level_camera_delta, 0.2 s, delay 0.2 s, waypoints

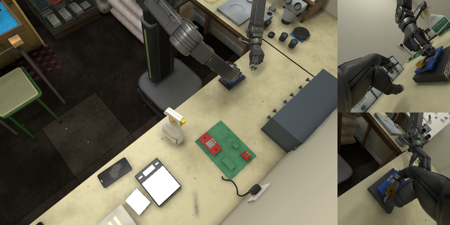R 313 1037 690, 0 100 1, 62 -1 79, 36, tips 13 15 104, 20 63 105, 5 64 105, -8 34 55, -18 33 50. L 440 1025 751, -5 71 -70, 5 71 71, 38, tips 13 -14 105, 20 -65 105, 5 -64 105, -8 -34 55, -18 -33 50. Base. Camera 1903, 0 90 43, 100 0 0

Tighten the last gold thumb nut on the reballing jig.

R498499498500458500500t500500500i500501500m500500500r500500500l500500499 L500500500500500500501t501500500i499500500r500500500l500500499 B500500500
